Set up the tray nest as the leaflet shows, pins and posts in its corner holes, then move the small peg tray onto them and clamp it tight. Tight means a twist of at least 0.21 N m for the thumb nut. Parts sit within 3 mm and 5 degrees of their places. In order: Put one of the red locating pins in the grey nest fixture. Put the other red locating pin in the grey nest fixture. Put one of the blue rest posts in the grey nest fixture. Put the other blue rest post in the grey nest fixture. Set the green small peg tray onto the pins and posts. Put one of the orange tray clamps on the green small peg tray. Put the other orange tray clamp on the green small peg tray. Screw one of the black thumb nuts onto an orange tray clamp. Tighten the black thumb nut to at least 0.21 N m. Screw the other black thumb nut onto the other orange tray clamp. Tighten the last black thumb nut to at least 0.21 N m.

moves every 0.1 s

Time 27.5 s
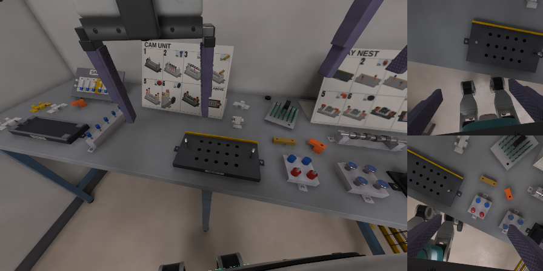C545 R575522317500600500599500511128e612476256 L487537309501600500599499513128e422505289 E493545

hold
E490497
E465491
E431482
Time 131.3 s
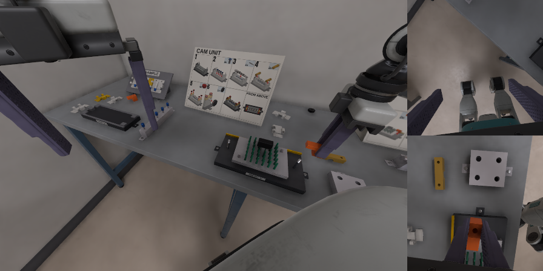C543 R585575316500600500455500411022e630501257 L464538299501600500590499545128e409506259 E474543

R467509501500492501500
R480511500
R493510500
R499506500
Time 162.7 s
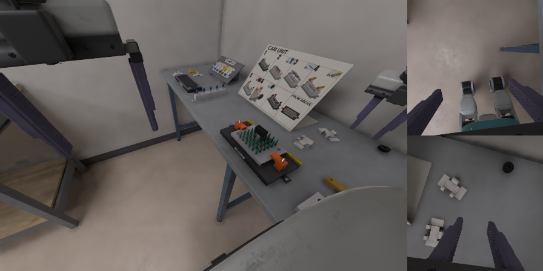C543 R638572336516598510551500414048e630501255 L464538299501600500590499545128e409506259 E474543

R542513501500504499500
R542513502500503499500e501504507
R542512502500503499500
R542512503500503498500
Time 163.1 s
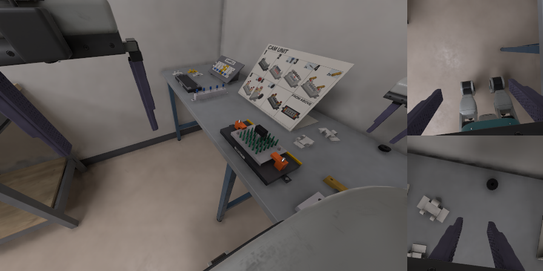C543 R656577336517598509547500411048e631503258 L464538299501600500590499545128e409506259 E474543

R542512502501504498500
R540513503501503499500
R534517507500502499500
R525521510
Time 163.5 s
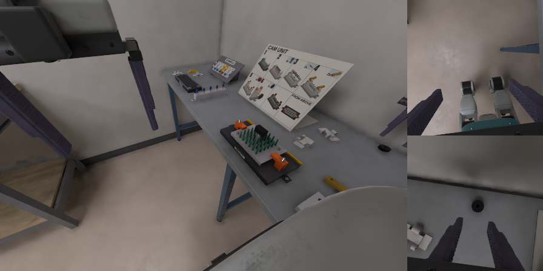C543 R673583338518598508543500409048e633508264 L464538299501600500590499545128e409506259 E474543

R513514507
R504504502
hold
hold
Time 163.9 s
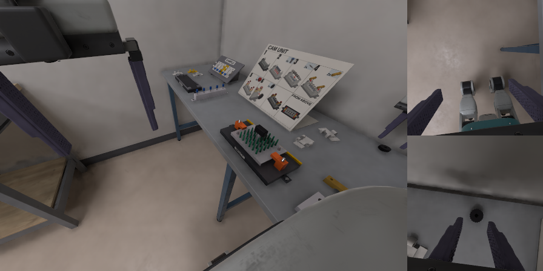C543 R677587340518598508542500409048e633511267 L464538299501600500590499545128e409506259 E474543

R510514504500500500496
R518526507
R513524506
R505513502
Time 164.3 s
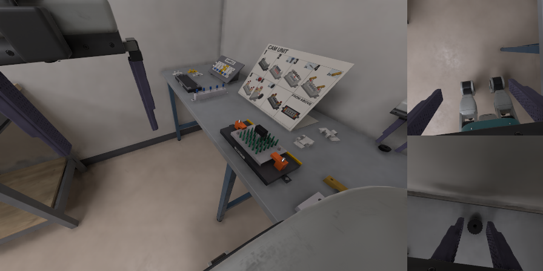C543 R681595341518598508542499409044e634515271 L464538299501600500590499545128e408506259 E474543

R501506500
R501506500
R501508501
R501507501
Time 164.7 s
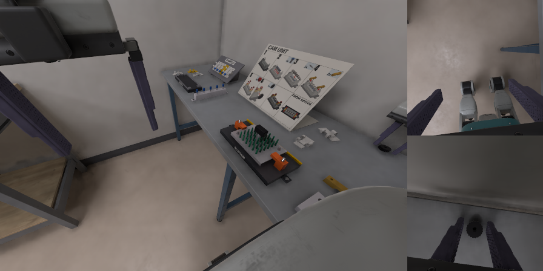C543 R682598342518598508542500409044e634516272 L464538299501600500590499545128e409506259 E474543

hold
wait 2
R500500500500500500491
hold
R500500499
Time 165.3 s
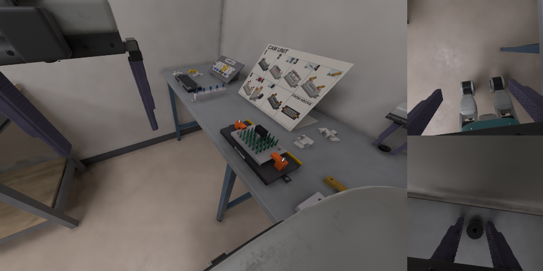C543 R682599342518598508542500409043e634517272 L464538299501600500590499545128e409506259 E474543

hold
hold
hold
R500500500500500500465
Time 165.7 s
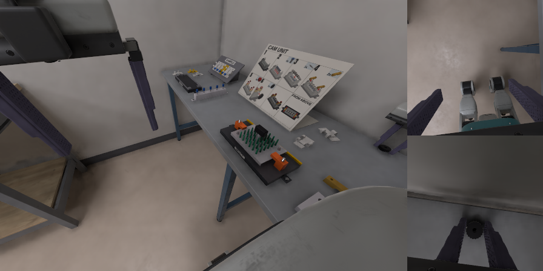C543 R682599342518598508542500409031e634516272 L464538299501600500590499545128e409506259 E474543

hold
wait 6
R501499500
R501498500
R500497500
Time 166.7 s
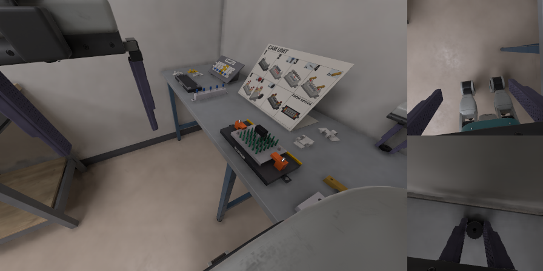C543 R682598342518598508542500409031e634516272 L464538299501600500590499545128e409506259 E474543

R499496500
R497493499
R495490497
R494489497
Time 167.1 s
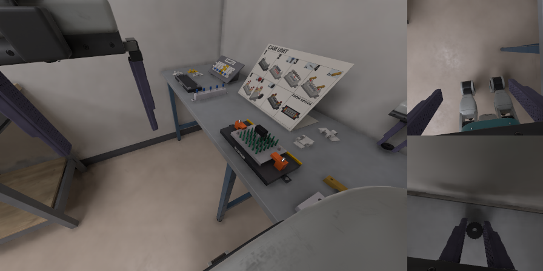C543 R681595341519598508542500409031e634515271 L464538299501600500590499545128e409506259 E474543

R494490497
R496494498
hold
hold
hold
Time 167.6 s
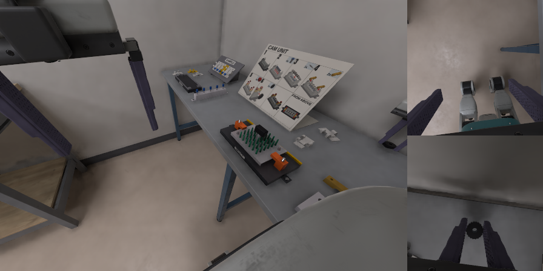C543 R680592340518598508542500409031e634513269 L464538299501600500590499545128e409506259 E474543

R490490496500499500500
R480479491500498500500
R476474488500498500500
R475476488500498501500
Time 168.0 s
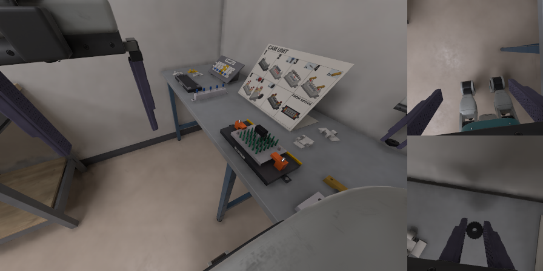C543 R673585337519598509544500410031e633507263 L464538299501600500590499545128e409506260 E474543

R476477488500497501500
R475477489500497501500e496490481
R470484495500495501500
R464492502499491501500
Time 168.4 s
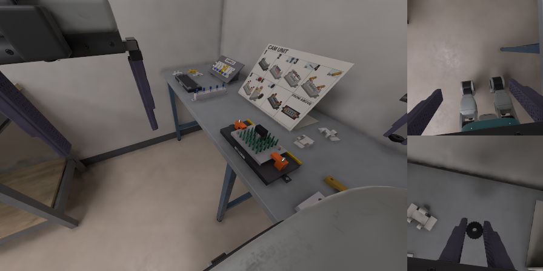C543 R661576333518598510549500413031e631502254 L464538299501600500590499545128e409506260 E474543

R461495505499490500500
R460496505500490500500
R460496505500489501500
R460495505500489501500
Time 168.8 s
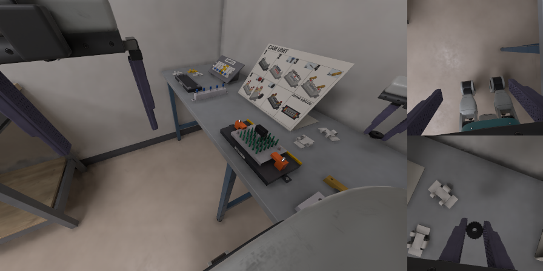C543 R644574336517598513562499422031e630499253 L464538299501600500590499545128e409505259 E474543

R460495505500490501500
R461495505500490501500
R461495506500489501500
R461495506500490501500
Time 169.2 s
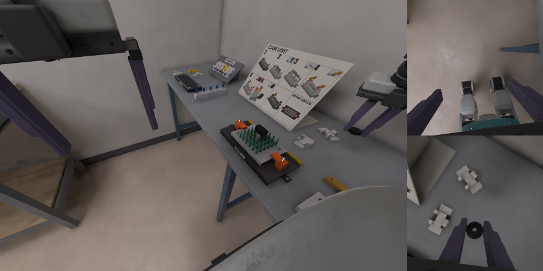C543 R627572338514598515574500433031e629499255 L464538299501600500590499545128e409505259 E474543

R461496505500490501500
R460496505500490500500
R461495506500489500500
R462496507500489501500
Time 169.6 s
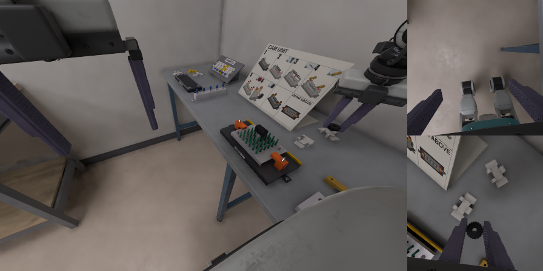C543 R610569340512598517583499445031e629499260 L464538299501600500590499545128e409505259 E474543

R462498513500487501500
R461501519500484500500
R461502522500483500500
R461501523500482501500
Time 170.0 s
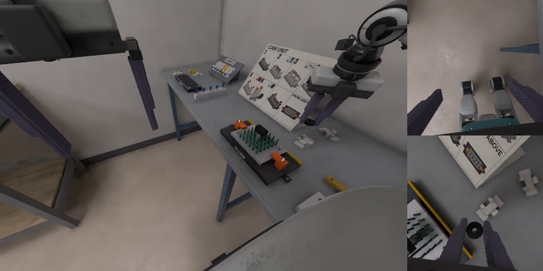C543 R593569348508598519594499465031e629503274 L464538299501600500590499545128e409505259 E474543

R462501523500482501500
R462501522500483501500
R462501522501483501500e483492529
R461500522501482501500
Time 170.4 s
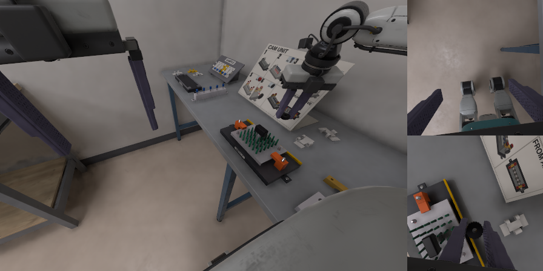C543 R576570358502598519600499491031e624506289 L464538299501600500590499545128e409505259 E474543

R461499522501482501500
R461500522501482501500
R460499522501482501500
R460500521501483501500
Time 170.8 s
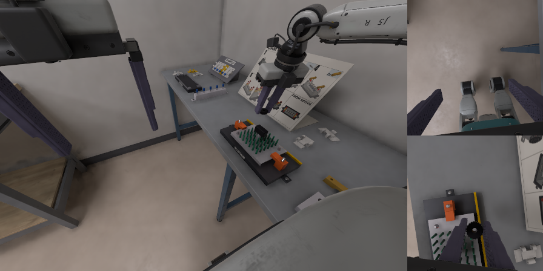C543 R559571368497598519598499517031e611497300 L464538299501600500590499545128e409506259 E474543

R466504514501485501500
R472509506501487501500
R476511502501488501500
R478511501501489501500
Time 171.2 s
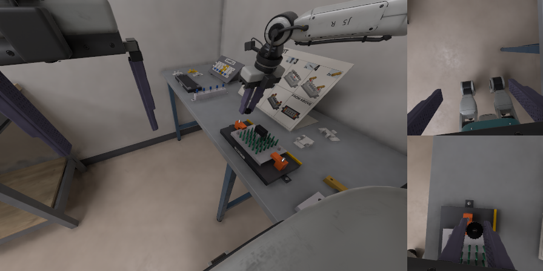C543 R546574372493598518593500537031e603495306 L464538299501600500590499545128e409506259 E474543

R486510501
R495510500500498500500
R500510500
R501509500
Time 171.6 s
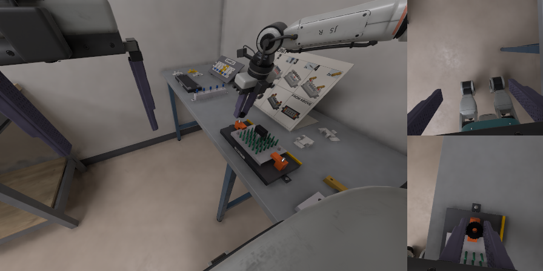C543 R543579372492598518590500543031e601496308 L464538299501600500590499545128e409506259 E474543

R501506500
R500502500
hold
hold
R500501500
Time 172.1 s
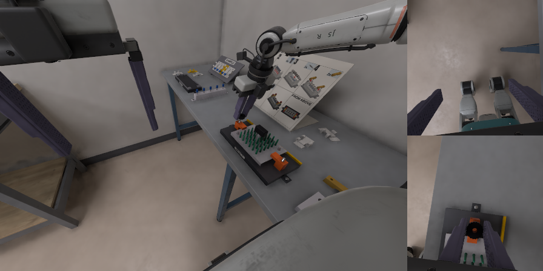C543 R543580372492598518590500543031e601496309 L464538299501600500590499545128e409506259 E474543

R500503500
R501505499
R500505499
hold
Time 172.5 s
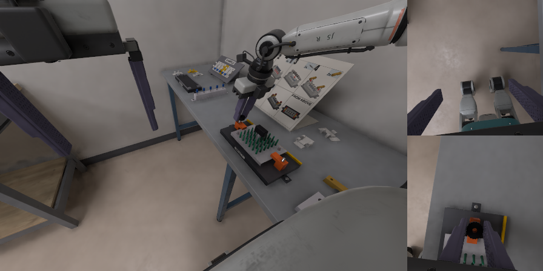C543 R543582372492598518590500543031e601497309 L464538299501600500590499545128e409506259 E474543

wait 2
R500500500
R500501500
R500502500
R500502500
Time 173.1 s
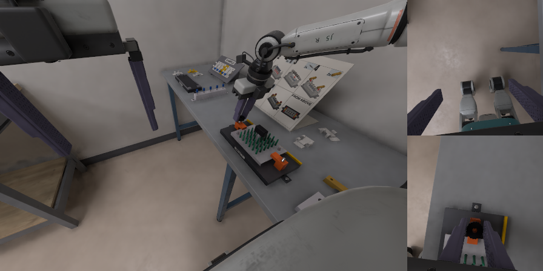C543 R543582372492598518590500543031e601497309 L464538299501600500590499545128e409506259 E474543

R500502500
R500503500
hold
R500503500500500500500
hold
hold
R501503500
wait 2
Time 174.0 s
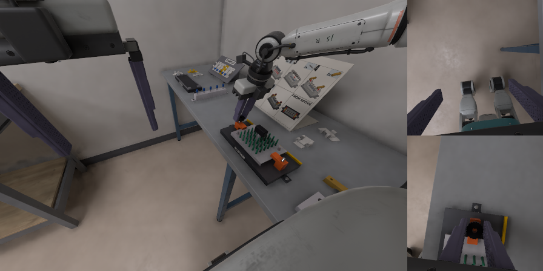C543 R543582372491598518590500543031e601497309 L464538299501600500590499545128e409506260 E474543

R501503500500507500500
R501503500500515500500
R501503500499517500500
R502503500499517500500
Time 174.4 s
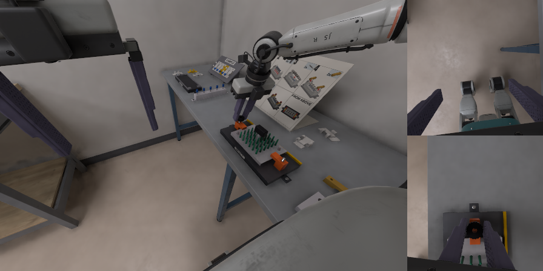C543 R543582372495598520597500524031e599495309 L464538299501600500590499545128e409506260 E474543

R502503500499518500500
R502503499500518499500
R501503499500518499500
R501503499499518500500
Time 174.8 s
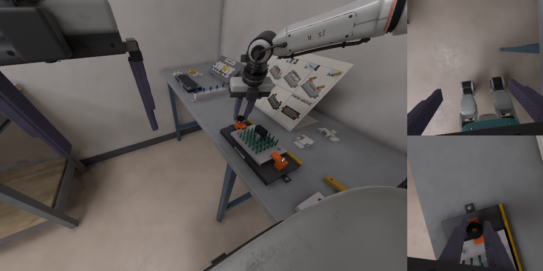C543 R543582371501598521600500498031e595491309 L464538299501600500590499545128e409506260 E474543

R501503500499518500500e494501504
R501503500500517500500e497504505
R502503500500517500500
R502503500499518500500e496503505
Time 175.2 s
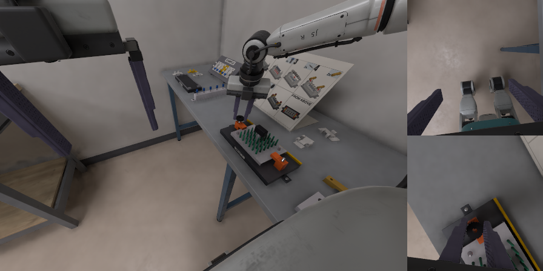C543 R544582371506598520596500472031e592491311 L464538299501600500590499544128e409506260 E474543

R501503499499518500500e497506506
R501503499500518500500
R501503499500518500500e496504505
R501503499499518500500e498507506
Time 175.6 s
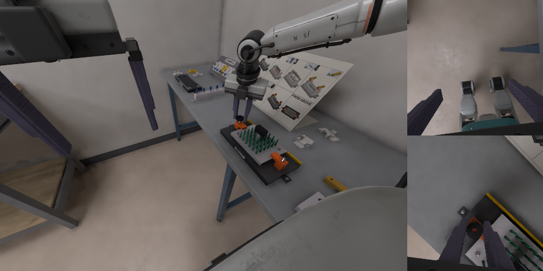C543 R544582370511598517585500448031e591492313 L464538299501600500590499545128e409506260 E474543

R501503500499517501500
R501503500500517500500e496504505
R501503500500518500500e497507506
R501503499500518500500
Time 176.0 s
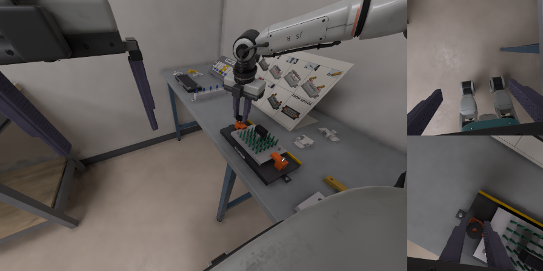C543 R544582369515598514569500428031e589494315 L464538299501600500590499545128e409505259 E474543

R501503499500518500500
R501503499500518500500
R501503499499517500500e496505506
R501503500499517500500e499510507
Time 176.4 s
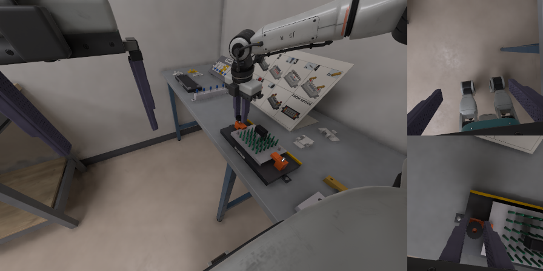C543 R544582369518598509548500412031e586495316 L464538299501600500590499544128e409506259 E474543

R501503500500518500500
R501503500500518500500
R500503499500518500500
R500503499500518500500
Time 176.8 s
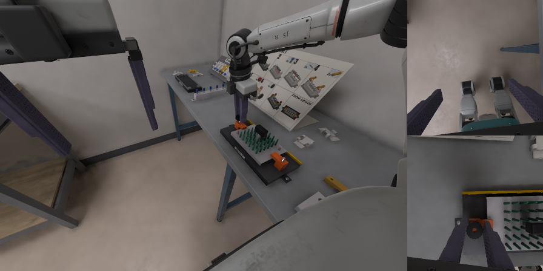C543 R543582368520598505523500403031e583495318 L464538299501600500590499545128e409506259 E474543

R500503499500517500500
R501503499500517500500e497503503
R501503499500518500500e500507505
R501503499500518500500e501509505
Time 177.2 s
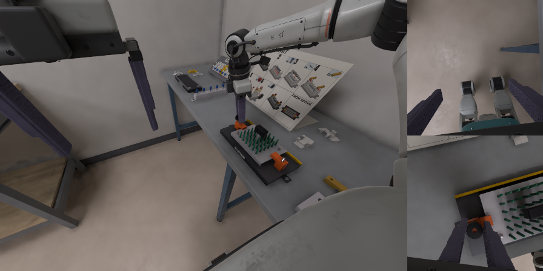C543 R543582368520598500498500400031e581497319 L464538299501600500590499544128e409506259 E474543

R501503499500518500500
R500503499500518500500
R500503499500518500500
R500503499500517500500
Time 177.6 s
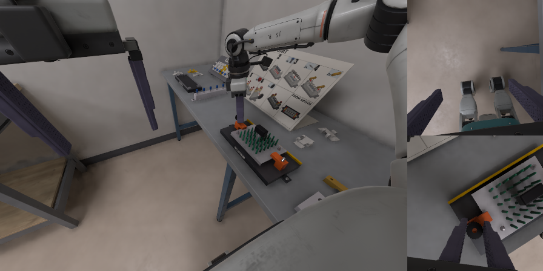C543 R542582368519598495472500404031e580498320 L464538299501600500590499545128e409506259 E474543

R501503499499517500500
R500503499499518500500
R500503500500518500500
R500503500500518500500
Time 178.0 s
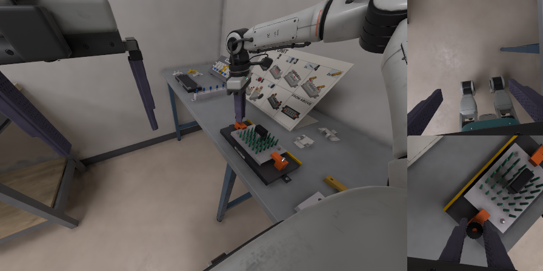C543 R542582367517598489448500415031e578498321 L464538299501600500590499545128e409506260 E474543

R501503499500518500500
R501503499500517500500e502503502
R500503499500517500500
R500503500500518500500
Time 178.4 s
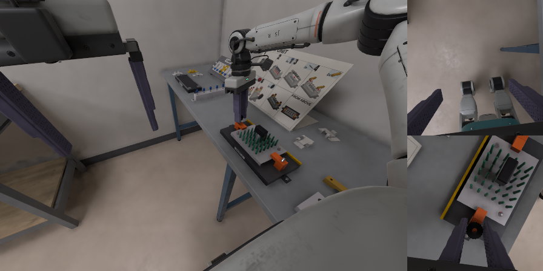C543 R541583367513598486428500431031e578499321 L464538299501600500590499544128e409506259 E474543

R500503500500518500500
R500503500500518500500
R500503499500517500500
R500503499500516500500
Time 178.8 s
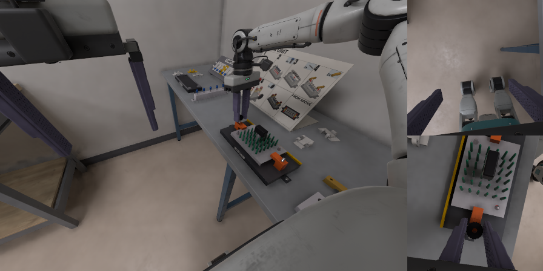C543 R541582368509598483413500451031e578499321 L464538299501600500590499545128e409506259 E474543

R500503500500511499500
hold
R501503500
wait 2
R501502500
R500501500
R500500500
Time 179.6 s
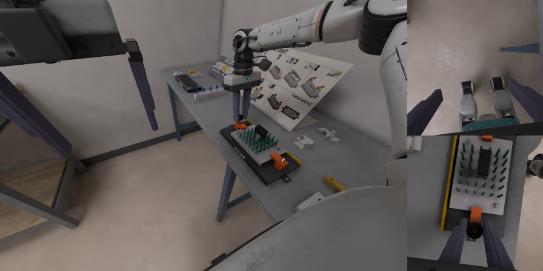C543 R541582367509598482410500457031e578498321 L464538299501600500590499545128e409506259 E474543

R501499500
R501498500
R500497500
hold
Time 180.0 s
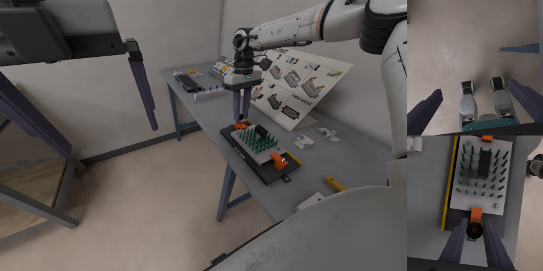C543 R541582367509598482410500457031e578498321 L464538299501600500590499545128e409506259 E474543

hold
hold
hold
R500501499
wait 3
R500501500
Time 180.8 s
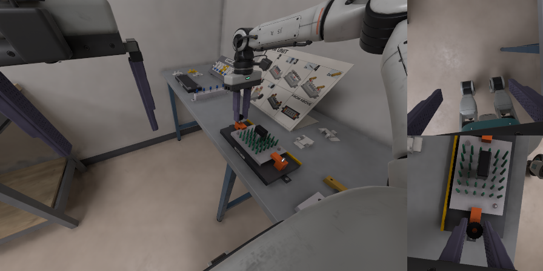C543 R541582367509598482410500457031e578498321 L464538299501600500590499545128e409506259 E474543

R500502500
hold
R501502500
hold
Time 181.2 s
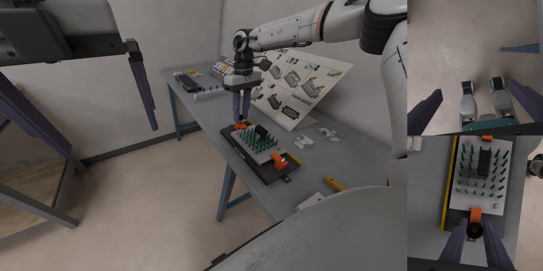C543 R541583367509598482410500457031e578498321 L464538299501600500590499545128e409506259 E474543

R500502499
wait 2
R500502500499507501500
R500502500499514501500
R500502500500517500500
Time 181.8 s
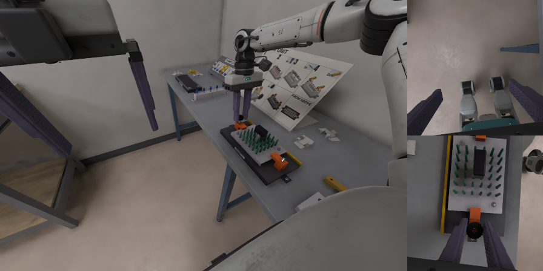C543 R540582367506598481406499467031e579499321 L464538299501600500590499545128e409506259 E474543

R500502500500517499500
R500502499500517500500
R500502499500517500500e506502499
R500502499500518500500
